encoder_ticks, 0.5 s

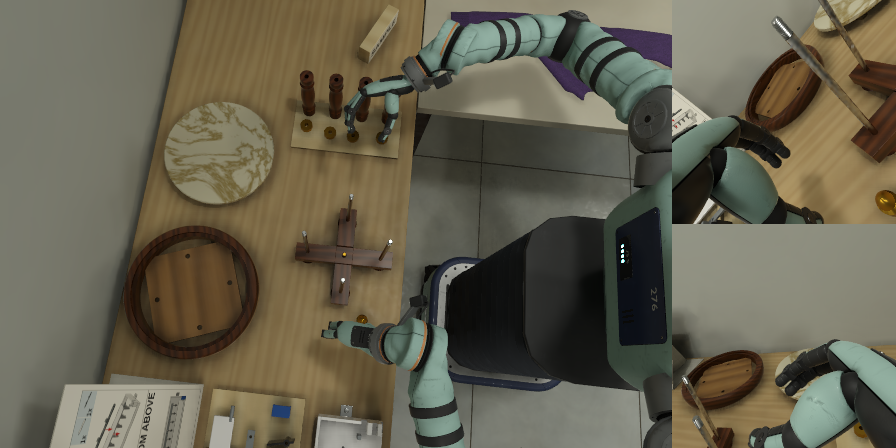R joints 21 58 -4 116 85 -58 79, 516 -240 1027, 17 80 -58, 98 -21 0, 44, tips 13 11 104, 18 67 106, 3 68 105. L joints 56 44 -54 114 62 -103 99, 503 115 902, 2 2 -100, -100 5 -2, 55, tips 13 -5 105, 18 -73 105, 4 -73 105. Torso joints 254. Base. Camera 543 150 1841, 1 -25 -97, -99 -11 2
2289,2707,2003,3366,3010,1384,2948,44,13,11,104,18,67,106,3,68,105,2680,2554,1431,3343,2753,882,3177,55,13,-5,105,18,-73,105,4,-73,105,254,0,0,2048

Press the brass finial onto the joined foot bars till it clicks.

2288,2707,2003,3366,3010,1384,2948,44,13,10,104,18,67,105,3,67,105,2618,2528,1407,3273,2648,977,3159,55,13,-5,105,18,-73,105,4,-73,105,254,0,0,2048
